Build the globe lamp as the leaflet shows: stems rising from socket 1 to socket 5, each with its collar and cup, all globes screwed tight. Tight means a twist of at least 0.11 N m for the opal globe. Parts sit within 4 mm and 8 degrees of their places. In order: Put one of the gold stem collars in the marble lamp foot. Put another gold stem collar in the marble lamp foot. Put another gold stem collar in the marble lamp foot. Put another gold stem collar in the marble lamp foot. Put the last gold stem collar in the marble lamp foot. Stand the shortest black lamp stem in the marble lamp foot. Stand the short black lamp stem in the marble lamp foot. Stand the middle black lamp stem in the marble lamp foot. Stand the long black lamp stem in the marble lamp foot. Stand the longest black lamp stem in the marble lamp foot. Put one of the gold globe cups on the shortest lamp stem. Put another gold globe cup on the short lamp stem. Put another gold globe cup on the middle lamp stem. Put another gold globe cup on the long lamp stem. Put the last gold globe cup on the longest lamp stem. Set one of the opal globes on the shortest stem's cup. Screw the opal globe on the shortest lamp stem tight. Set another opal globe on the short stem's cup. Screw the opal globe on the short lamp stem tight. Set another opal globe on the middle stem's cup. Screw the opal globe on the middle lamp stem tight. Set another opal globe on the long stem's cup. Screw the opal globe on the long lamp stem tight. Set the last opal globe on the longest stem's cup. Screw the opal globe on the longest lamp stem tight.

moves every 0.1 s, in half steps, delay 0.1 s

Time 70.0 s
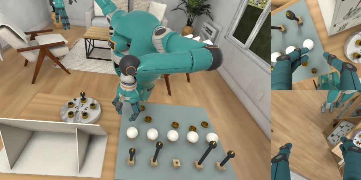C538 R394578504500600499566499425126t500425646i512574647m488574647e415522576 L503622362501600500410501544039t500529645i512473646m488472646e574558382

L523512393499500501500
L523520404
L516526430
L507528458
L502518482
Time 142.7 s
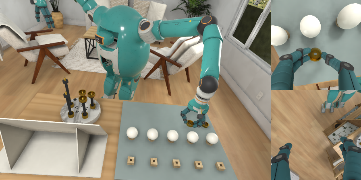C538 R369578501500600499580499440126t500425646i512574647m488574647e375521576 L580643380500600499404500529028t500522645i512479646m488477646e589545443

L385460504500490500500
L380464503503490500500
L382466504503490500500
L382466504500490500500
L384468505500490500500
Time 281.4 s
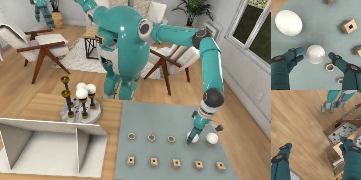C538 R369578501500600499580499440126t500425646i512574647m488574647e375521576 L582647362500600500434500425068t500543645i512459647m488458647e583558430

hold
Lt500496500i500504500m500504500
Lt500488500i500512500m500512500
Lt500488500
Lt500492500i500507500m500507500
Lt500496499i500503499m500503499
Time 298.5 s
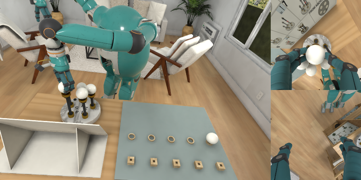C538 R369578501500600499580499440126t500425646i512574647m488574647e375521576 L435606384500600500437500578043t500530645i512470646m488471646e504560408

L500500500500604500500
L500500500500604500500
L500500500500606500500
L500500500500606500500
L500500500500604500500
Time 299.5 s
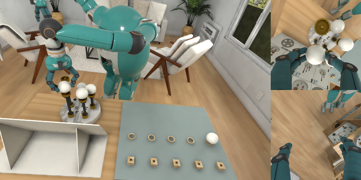C538 R369578501500600499580499440126t500425646i512574647m488574647e375521576 L435606384500600500589500546043t500530645i512470646m488471646e504561408

hold
L500500500501496499500t500485496i500513497m500512497
L500500500501490499500t500495499i500505499m500504499
L500500500500480500500t500501500i500499500m500499500
L500500500500464500500t500502500i500498500m500498500
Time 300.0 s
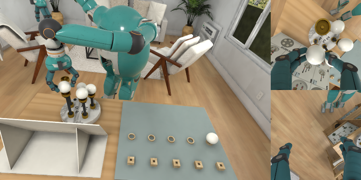C538 R369578501500600499580499440126t500425646i512574647m488574647e375521576 L435606384501600500587499550044t500531645i512470647m488470646e503561408

L500500500500434500500t500503500i500497500m500497500
L500498500500408500500t500503500i500496500m500496500
L500498500499398499500t500503500
L500500500499394499500
L500500500500394500500
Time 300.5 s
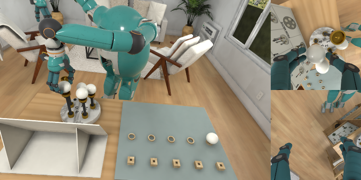C538 R369578501500600499580499440126t500425646i512574647m488574647e375521576 L435606384501600500538500592052t500535645i512466647m488466646e503561408

L500498500500394500500
L500498500500396500500m500499500
L499500501499396499500
L500500500499394499500
L500500500500394500500
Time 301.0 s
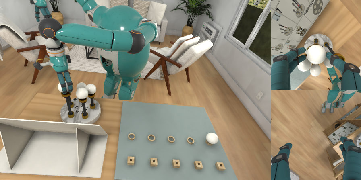C538 R369578501500600499580499440126t500425646i512574647m488574647e375521576 L434606384501600500435501576054t500536645i512465646m488465646e503560408

L500500500500396500500
L500500500500396500500
L500498500500394500500
L500498500499396499500
L499500501499396499500
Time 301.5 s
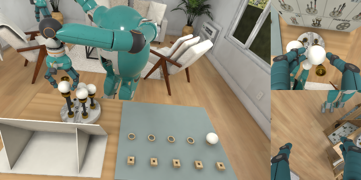C538 R369578501500600499580499440126t500425646i512574647m488574647e375521576 L435605384500600500401500485054t500536645i512465646m488465646e504560408

L499500501500396500500
L500500500500394500500
L500500500500396500500
L500500500500396500500
L500500500500396500500
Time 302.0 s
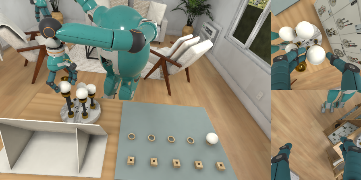C538 R369578501500600499580499440126t500425646i512574647m488574647e375521576 L434605384500600500459500409054t500536645i512465646m488465646e504559408

L500500500500394500500
L500498500501394499500
L500498500501394499500
L499500501499396499500
L500500500499394499500
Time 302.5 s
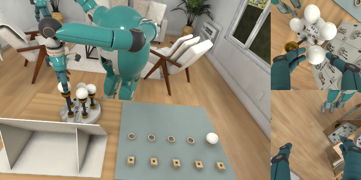C538 R369578501500600499580499440126t500425646i512574647m488574647e375521576 L434605384501600500555500417054t500536645i512465646m488465646e504559408

L500498500500396500500
L500500500500394500500
L500500500500402500500
L500500500500440500500
hold
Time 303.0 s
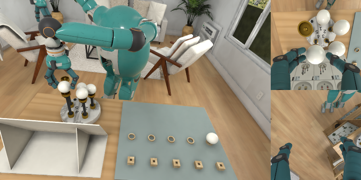C538 R369578501500600499580499440126t500425646i512574647m488574647e375521576 L434605384500600500600500495054t500536645i512465646m488465646e504558408

L500500500500498500500
hold
Lt500496500i500504500m500504500
L500500500500504500500i500505500
L500500500500508500500t500496500m500505500
L500500500500520500500t500496500i500505500m500504500
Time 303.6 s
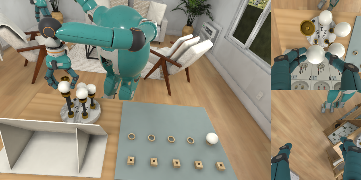C538 R369578501500600499580499440126t500425646i512574647m488574647e375521576 L434605384500600500600500497050t500534645i512467647m488467646e504558408

L500500500500536500500t500500501i500501500m500500501
L500500500500566500500t500492499i500506499m500505499
L500500500500592500500t500484496i500511498m500511498
L500502500500604500500t500478493i500516496m500516496
L500502500500606500500t500480494
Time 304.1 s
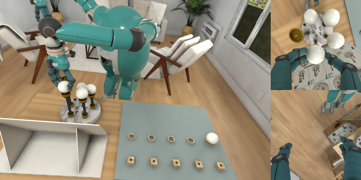C538 R369578501500600499580499440126t500425646i512574647m488574647e375521576 L434605384501600500581500442044t500531645i512469647m488470646e504558408

L500500500500606500500t500479494i500518496m500517496
L500500500501606501500
L500502500501604501500
L500502500500604500500
L500502503500604500500
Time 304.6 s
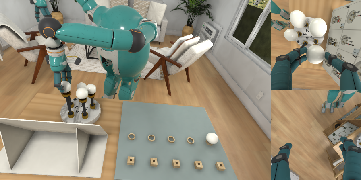C538 R369578501500600499580499440126t500425646i512574647m488574647e375521576 L434605384500600500495500400043t500530645i512470647m488470646e504559408

L500502503500606500500
L500502500500606500500
L501502499501606501500
L501502499501604501500
L500502500500604500500
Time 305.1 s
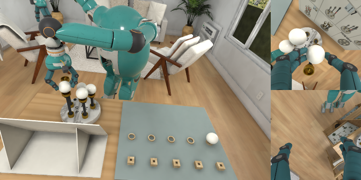C538 R369578501500600499580499440126t500425646i512574647m488574647e375521576 L434605384500600500418500443043t500530645i512470647m488470646e504559408

L500502500500606500500
L500502500500604500500
L501502499500604500500
L500502500500606500500
L500502500500606500500
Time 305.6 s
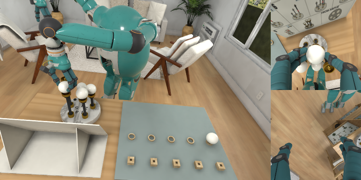C538 R369578501500600499580499440126t500425646i512574647m488574647e375521576 L434605384500600500412500547043t500530645i512470647m488470646e504560408

L500502500500604500500
L501502499500604500500
L501502499500604500500
L501502499500606500500
L500502500500606500500
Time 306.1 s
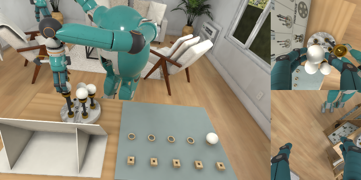C538 R369578501500600499580499440126t500425646i512574647m488574647e375521576 L434605384500600500492500600043t500530645i512470647m488470646e504560408

L500502500500606500500
L500502500500604500500
L500502500500604500500
L501502499500598500500
L501500499501560499500
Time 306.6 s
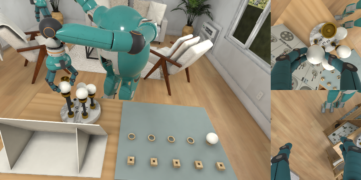C538 R369578501500600499580499440126t500425646i512574647m488574647e375521576 L434605385500600500580500560043t500530645i512470647m488470646e504561408

L500500500501520499500
hold
hold
L500500500500496500500t500484496i500513497m500512498
L501502499500492500500t500495499i500505499m500504499
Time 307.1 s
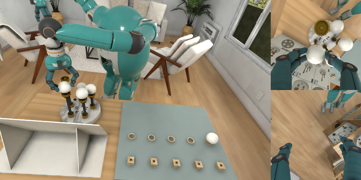C538 R369578501500600499580499440126t500425646i512574647m488574647e375521576 L434605384501600500589499546043t500530645i512470647m488470646e503561408

L501502499500480500500t500501500i500499500m500499500
L500502500500462500500t500502500i500498500m500498500
L500502500500434500500t500503500i500497500m500497500
L499502499500408500500t500503500i500496500m500496500
L499500499500398500500t500503500
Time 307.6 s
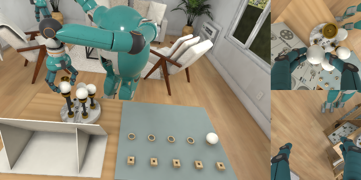C538 R369578501500600499580499440126t500425646i512574647m488574647e375521576 L434606384500600500570500571048t500533645i512468647m488468646e504561408

L499498501500396500500
L500500500499394499500
L500500500500394497500
L500500500500396500500
L500500500500396500500
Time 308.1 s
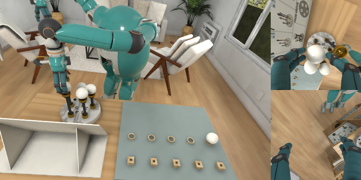C538 R369578501500600499580499440126t500425646i512574647m488574647e375521576 L434606384501600500469500595054t500536645i512465647m488465646e503560408

L500500500500396500500
L499500501500396500500
L500500500499394499500
L500500500499394499500
L499500499500396500500
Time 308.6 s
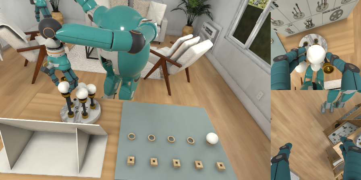C538 R369578501500600499580499440126t500425646i512574647m488574647e375521576 L434606384501600500403501525054t500536645i512465647m488465646e503560408

L500502500500394500500
L500502500500396500500
L500500500500396500500
L500500500500394500500
L500500500500402500500
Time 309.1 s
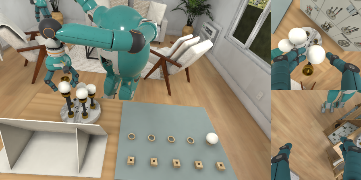C538 R369578501500600499580499440126t500425646i512574647m488574647e375521576 L434606384500600500427500432054t500536645i512465647m488465646e504560408

L500500500501440499500
hold
hold
hold
L500502500500502500500t500495500i500505500m500505500
L500502500500508500500
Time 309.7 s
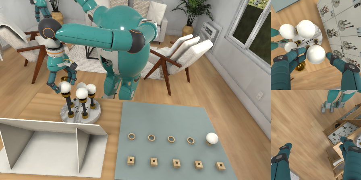C538 R369578501500600499580499440126t500425646i512574647m488574647e375521576 L434606384500600501456501410054t500536645i512465647m488465646e503559408

L500500500500522500500i500505500
L500500500500538500500t500495500i500505500m500505500
L500500500500564500500t500493499i500505499m500505499
L500500500500588500500t500485496i500511497m500511497
L500500500500600500500t500479493i500515496m500515496
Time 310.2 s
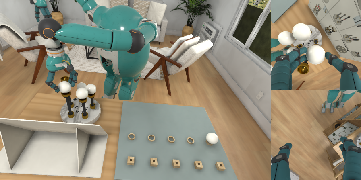C538 R369578501500600499580499440126t500425646i512574647m488574647e375521576 L434606384501600500431501428046t500532646i512469647m488469647e503560408

L500500500501602501500i500515496
L500500500501604501500t500478493i500516496m500516496
L500500500499604501500t500479494
L500500500499602501500
L500498500501602501500
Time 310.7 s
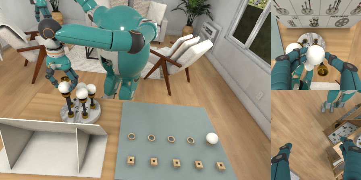C538 R369578501500600499580499440126t500425646i512574647m488574647e375521576 L434606384501600500401501517043t500530645i512470646m488470646e503560408

L500500500501602501500
L500500500500598500500
L500498500500572500500
L500498500500546500500
L500498500501534501500
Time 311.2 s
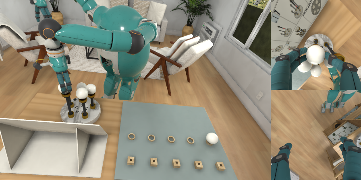C538 R369578501500600499580499440126t500425646i512574647m488574647e375521576 L434606384501600500450500586043t500531645i512470646m488470646e503561408

L500498500501530501500
L500500500500530500500
L500500500500530500500
L499498501500530500500
L500500500500530500500
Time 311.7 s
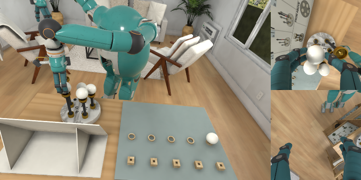C538 R369578501500600499580499440126t500425646i512574647m488574647e375521576 L434606384501600500475500597043t500531645i512470646m488470646e503561408

L500500500500530500500
L500498500500530500500
L500498500500532500500
L500500500501530501500
L500500500501530501500
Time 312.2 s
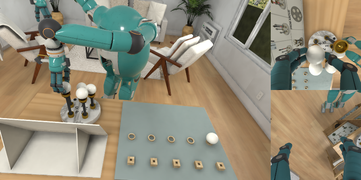C538 R369578501500600499580499440126t500425646i512574647m488574647e375521576 L434606384501600500508500600043t500531645i512470646m488470646e503561408

L500498500500532500500
L500498500500532500500
L500500500500530500500
L500500500500492500500
hold
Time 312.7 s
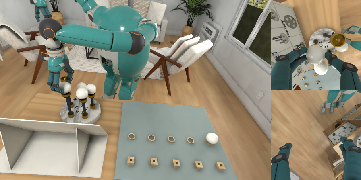C538 R369578501500600499580499440126t500425646i512574647m488574647e375521576 L434606384500600500535500594043t500531645i512470646m488471646e503561408

hold
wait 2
L500498500t500486497i500511498m500510498
Lt500497500i500503500m500503500
L500496500t500501500i500499500m500499500
L500490500t500502500i500497500m500498500
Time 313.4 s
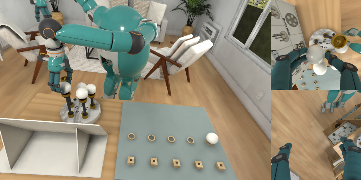C538 R369578501500600499580499440126t500425646i512574647m488574647e375521576 L434606384500600500527500596045t500532646i512470647m488470646e503561408

L504474502500498500500t500503500i500496500m500496500
L513460499500492500500t500505500i500494500m500495500
L540464493500478500500t500509500i500490500m500490500
L570478489500460500500t500508500
L598496485500446500500
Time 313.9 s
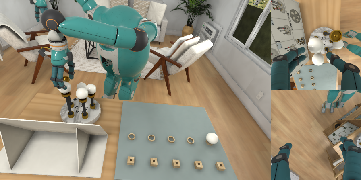C538 R369578501500600499580499440126t500425646i512574647m488574647e375521576 L440598383500600500515500599060t500539646i512462647m488462647e507557407

L617508484500436500500
L621516482501430499500
L621522482503430500500
L621526482500430500500
L621526482500430500500
